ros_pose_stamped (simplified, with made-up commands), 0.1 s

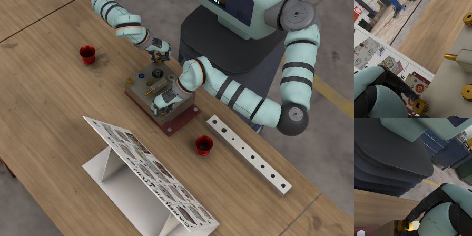R 333 -83 923, 0 0 -100, -68 73 0, 7, tips 11 24 105, 13 51 105, 6 37 63. L 478 58 921, 0 0 -100, -91 42 0, 13, tips 12 -21 104, 13 -58 105, 5 -36 62. Base. Camera 1057 512 2143, -42 -29 -86, -65 76 6
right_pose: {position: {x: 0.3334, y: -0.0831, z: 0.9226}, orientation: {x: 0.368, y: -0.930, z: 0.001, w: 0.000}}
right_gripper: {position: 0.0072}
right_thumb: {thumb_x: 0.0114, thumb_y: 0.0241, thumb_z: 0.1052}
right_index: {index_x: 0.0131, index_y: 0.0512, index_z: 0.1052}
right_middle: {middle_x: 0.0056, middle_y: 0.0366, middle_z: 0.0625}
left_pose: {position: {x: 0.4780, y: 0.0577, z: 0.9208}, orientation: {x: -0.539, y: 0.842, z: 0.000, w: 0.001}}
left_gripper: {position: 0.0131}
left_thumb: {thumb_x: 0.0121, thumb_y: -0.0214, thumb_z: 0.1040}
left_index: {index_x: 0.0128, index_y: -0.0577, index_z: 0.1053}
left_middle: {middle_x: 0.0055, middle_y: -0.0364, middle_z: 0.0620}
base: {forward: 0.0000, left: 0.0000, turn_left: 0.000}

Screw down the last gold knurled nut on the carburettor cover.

right_pose: {position: {x: 0.3331, y: -0.0834, z: 0.9230}, orientation: {x: 0.368, y: -0.930, z: 0.001, w: 0.000}}
right_gripper: {position: 0.0134}
right_thumb: {thumb_x: 0.0138, thumb_y: 0.0199, thumb_z: 0.1046}
right_index: {index_x: 0.0125, index_y: 0.0570, index_z: 0.1052}
right_middle: {middle_x: 0.0056, middle_y: 0.0365, middle_z: 0.0625}
left_pose: {position: {x: 0.4780, y: 0.0578, z: 0.9208}, orientation: {x: -0.539, y: 0.842, z: 0.000, w: 0.001}}
left_gripper: {position: 0.0128}
left_thumb: {thumb_x: 0.0120, thumb_y: -0.0213, thumb_z: 0.1045}
left_index: {index_x: 0.0125, index_y: -0.0573, index_z: 0.1053}
left_middle: {middle_x: 0.0054, middle_y: -0.0363, middle_z: 0.0619}
base: {forward: 0.0001, left: 0.0000, turn_left: 0.000}
